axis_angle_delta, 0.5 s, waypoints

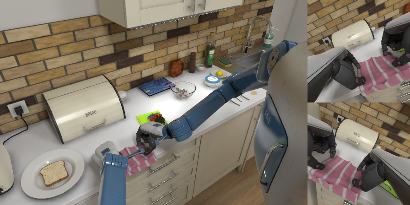R 583 -319 938, 32 5 -95, 72 -66 21, 20, tips 22 38 177, 22 97 178, 9 62 105, -14 57 94, -30 56 84. L 682 -210 938, -1 -32 -95, -72 66 -21, 22, tips 22 -36 177, 22 -97 178, 9 -62 105, -14 -57 94, -30 -56 85. Camera 370 439 1765, 16 -80 -58, -98 -19 -2

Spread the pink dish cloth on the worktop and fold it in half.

right position: -0.4 0.4 -0.5; rotation: -0.65 0.75 0.10 0.3; gripper: 3.2; thumb: -0.2 -1.2 0.1; index: 0.0 0.0 0.0; middle: 0.0 0.0 0.0; ring: 0.0 0.0 0.0; little: 0.0 0.0 -0.1
left position: -0.5 0.4 -0.2; rotation: 0.22 0.84 -0.50 0.4; gripper: 2.6; thumb: -0.1 0.4 0.0; index: 0.0 0.0 0.0; middle: 0.0 0.0 0.0; ring: 0.0 0.0 0.0; little: 0.0 0.0 0.0
